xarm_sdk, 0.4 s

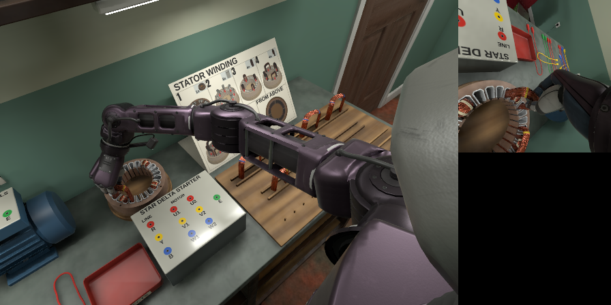R 624 -134 115, 30 -3 -95, -20 98 -9, 0, tips 14 31 105, 14 48 106, 5 37 58, -8 34 51, -18 34 46. Base. Camera 159 65 674, 34 -58 -74, -88 -47 -4
arm.set_servo_cartesian([624.4, -134.1, 115.4, -174.5, 16.6, -167.1])
arm.set_gripper_position(0)
arm.move_thumb(13.6, 31.0, 104.8)
arm.move_index(14.1, 47.9, 105.8)
arm.move_middle(5.5, 36.6, 57.6)
arm.move_ring(-7.9, 34.4, 51.5)
arm.move_little(-17.9, 33.9, 46.1)
base.move(0.0, 0.0, 0.0)

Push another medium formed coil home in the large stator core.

arm.set_servo_cartesian([625.0, -134.4, 113.5, -174.3, 16.4, -167.0])
arm.move_thumb(14.1, 35.8, 103.5)
arm.move_index(14.6, 43.9, 104.7)
arm.move_middle(5.4, 36.6, 57.5)
arm.move_ring(-8.0, 34.5, 51.4)
arm.move_little(-17.8, 33.9, 46.1)
